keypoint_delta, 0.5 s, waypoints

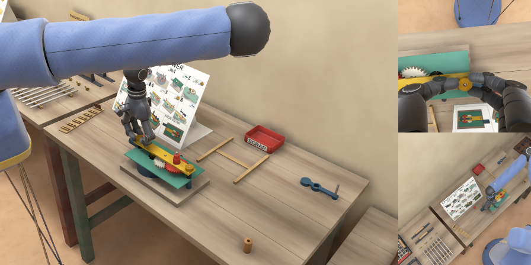R -177 791 1114, 0 100 0, -64 0 77, 15, tips 0 -22 158, 15 16 160, -15 16 160. Base. Camera 889, 2 56 83, 100 -4 0

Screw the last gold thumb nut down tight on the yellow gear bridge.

R499499501473500507526500492t500506497i500496498m500495498 B500500500
